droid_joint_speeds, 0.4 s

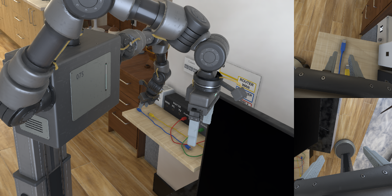R joints 148 -3 -144 92 -30 56 -172, 521 -76 1331, 0 0 -100, 0 -100 0, 110. L joints 29 90 -116 85 -30 -10 62, -41 748 854, -44 25 -86, 49 87 0, 32. Torso joints 876. Base. Camera 700 -788 1781, -38 81 -46, 89 45 6

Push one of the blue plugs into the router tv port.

[0.00, 0.00, 0.00, 0.00, 0.00, 0.00, 0.00, 0.00, -0.09, -0.07, -0.06, -0.15, 0.12, 0.16, 0.11, 0.71, 0.000, 0.000, 0.000, 0.000]
